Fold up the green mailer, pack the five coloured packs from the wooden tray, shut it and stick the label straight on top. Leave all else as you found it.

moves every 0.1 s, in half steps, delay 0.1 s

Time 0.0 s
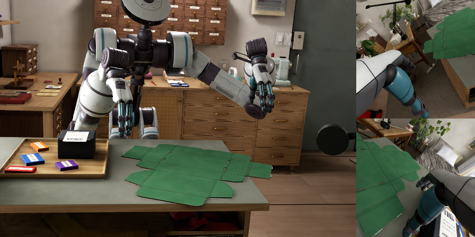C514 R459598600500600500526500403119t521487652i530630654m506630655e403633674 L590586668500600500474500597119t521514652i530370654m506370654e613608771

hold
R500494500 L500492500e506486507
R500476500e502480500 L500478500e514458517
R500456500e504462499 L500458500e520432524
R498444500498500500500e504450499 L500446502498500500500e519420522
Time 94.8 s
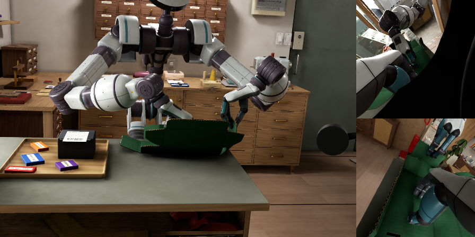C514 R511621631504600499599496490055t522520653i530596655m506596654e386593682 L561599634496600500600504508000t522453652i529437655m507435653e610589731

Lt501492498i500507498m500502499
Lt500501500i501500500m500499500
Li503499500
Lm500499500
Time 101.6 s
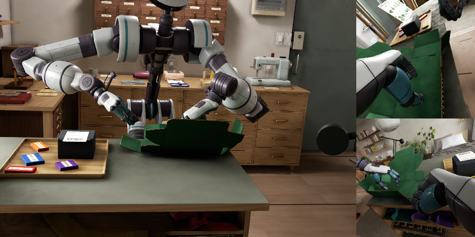C514 R460610665580561500504495400000t520554652i529564655m506561652e320573756 L523620633499600499583502556055t521480653i530405655m506404655e599605736

R491520514509516492500t506531485e517568562 L500520498
R495516507507510494500e514542538 L502518500
R500508500e508522519 L502518498500500502500
Re503508505
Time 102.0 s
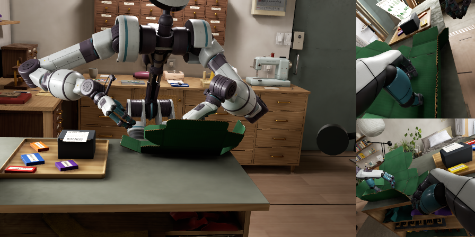C514 R458613668583556495493500400000t520554652i529564655m505561652e323583766 L523621633500600499583501556055t521480653i530405655m506404655e599605736

hold
hold
hold
Lt501500501
R503502495 Li500499500
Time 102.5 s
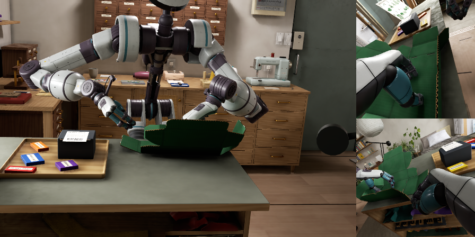C514 R459613668583556495493500400000t520554652i529564655m505561652e323583766 L523621633499600500583501556055t521480653i530405655m506404655e599605735

hold
hold
hold
R516516501500502500500e512526499
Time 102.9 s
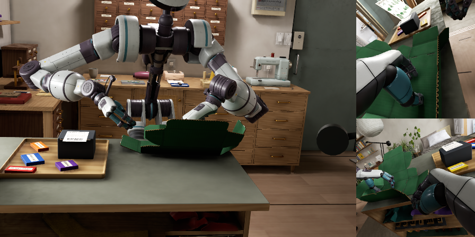C514 R459613667583556495493500400000t520554652i529564655m505561652e323584765 L523621632500600500583500556055t522480653i530404654m506404655e599605735

R533530501e528554498
R555526498
R566512492
R562504474500498500500
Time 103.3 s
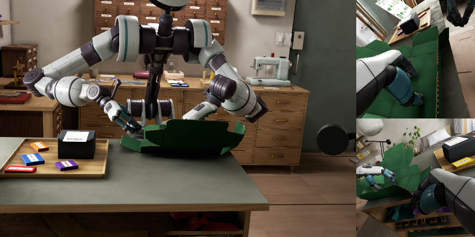C514 R469617667583556494493500400000t520554652i529564655m505561652e331598763 L523621632500600500583500556055t521480653i530404654m506404655e599605735

R547502453500496500500
R529502434500494500500
R517500427500494500500 Lt500501500
R510500424500494500500
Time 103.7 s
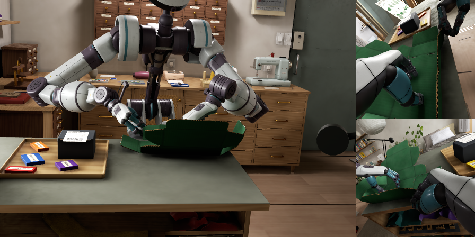C514 R476618656583556497496500400000t520554652i529564655m505561652e337602749 L523621632500600500583500556055t522480653i530404654m506404655e599605735

R512502424500492500500e510478424
R523502427500490500500 Li501500501
R536500431500490500500
R551500444500490500500
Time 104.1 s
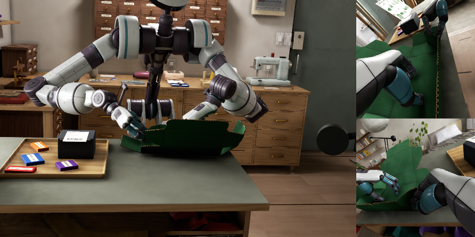C514 R480618642583556502503500400000t520554652i529564655m505561652e341600734 L523621632500600499583501556055t522480653i530405655m506404655e599605735

R561502458500492500500 Li500499500
R563502480
R560502495
R548500504
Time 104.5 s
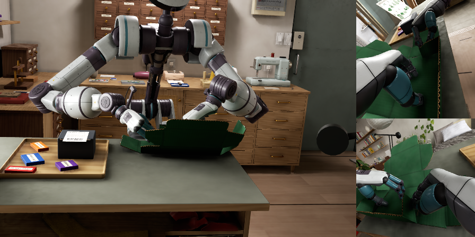C514 R493618637583556506507500400000t520554652i529564655m505561652e351607725 L523621632500600500583501556055t522480653i530405655m506404655e599605735

R531500503 Lt499500500
R498496498 Li500499500
R465494491e467466501
R434490488
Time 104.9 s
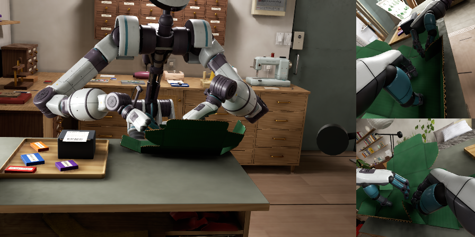C514 R493617637583556505506500400000t520554652i529564655m505561652e352607724 L523621632499600500583501556055t522480653i530404655m506404655e599605735

R416486489
R405484488 Lt499500501
R406484481500498502500
R419488456501496504500 Li500499500
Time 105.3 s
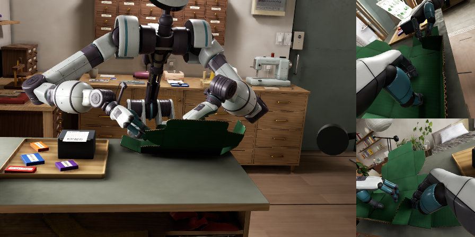C514 R475613635583556505507500400000t520554652i529564655m505561652e337590728 L523621633500600500583500556055t521480653i530404655m506404655e599605735

R435486426499492506500
R459490404500490510500
R478492396499488513500
R492498395499488513500
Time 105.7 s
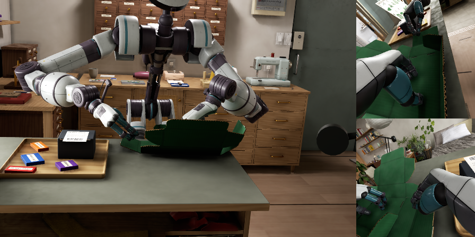C514 R465611619578561510513500401000t520554652i529564655m505561652e336579719 L523621633500600500583500556055t521480654i530404655m506404655e599605735

R494502397499488513500
R501514402498492511500 L502518500t500501500
R508524406499494506500
R524534423499498504500
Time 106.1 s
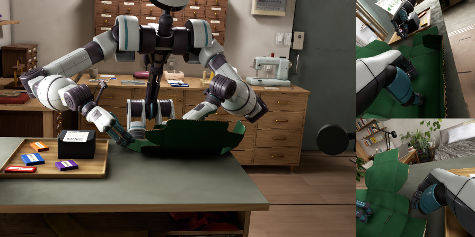C514 R465613599574566516521500402000t520554652i529564655m505561652e349586706 L523621633500600500583500556055t521480653i530404655m506404655e599605735

R541534442
R558524475 Li499500500
R565512507e525512484
R552496540500508500500
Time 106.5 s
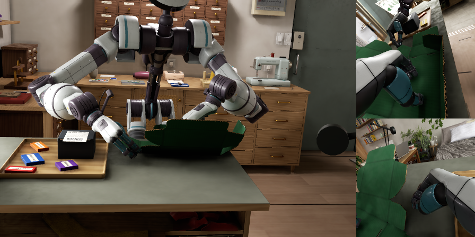C514 R475618593573567516521500402000t520554652i529564655m505561652e358591700 L523621632500600500583500556055t521480653i530404655m506404655e599605735

R532486563500512500500
R520482573499512496500
R526486574502512489500t506530485
R541492565503514483500 Lt500499500i501500500
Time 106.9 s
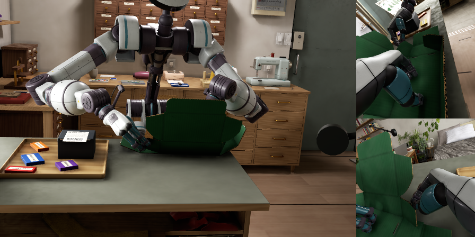C514 R481614606576564510512500401000t520555652i529565655m505561652e352591706 L523621633500600500583500556056t521481653i529404654m506404655e599605735

R552492550504512479500
R564498533503508483500i500475488
R571500517i500476488 Lt500499500
R562502505
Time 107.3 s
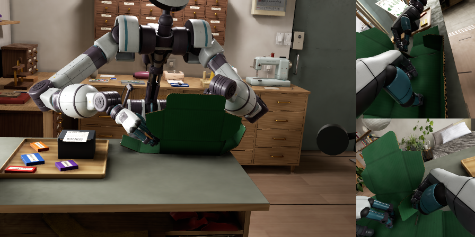C514 R492612614583556505506500400000t520554652i529564655m505561652e357601709 L523621633500600500583500556056t521481653i530404654m506404655e599605735

R541504499
R504502499
R472498504 Lt500499500
R443496510e445460522
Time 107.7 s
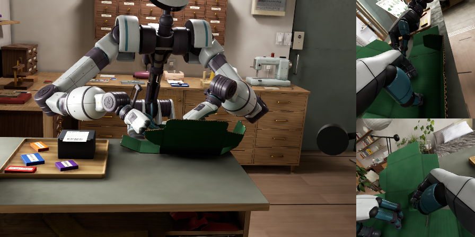C514 R495612614583556505506500400000t520555652i529564655m505561652e359602709 L523621633500600500583500556056t521480653i530404654m506404655e599605735

R426498516 Lm500499500
R418502518
R421508521500498500500
R425512520502492498500
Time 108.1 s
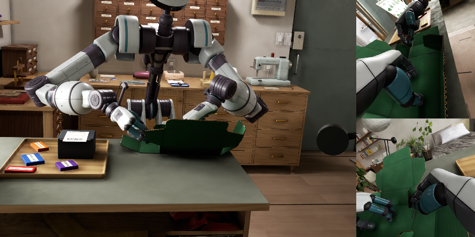C514 R479612619583556505506500400000t520555652i529564655m505561652e345591716 L523621633500600500583501556056t521480653i530404654m506404654e599605736

R434516516502484498500 Lt500498500
R450518507502478498500e465448508
R469518500501474496500e493492504 Li500501500
R485516499501478496500e509518502
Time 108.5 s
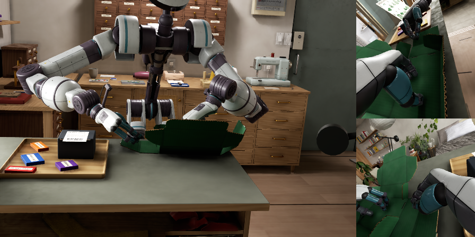C514 R468615622582554516520500402000t520555652i529564655m505561652e337582719 L523621633500600500583501556056t521480653i530404654m506404654e599605736

R494510499501484496500e511520502 Lm500501500
R498508500 Lt500498501
R500504498502496500500
hold
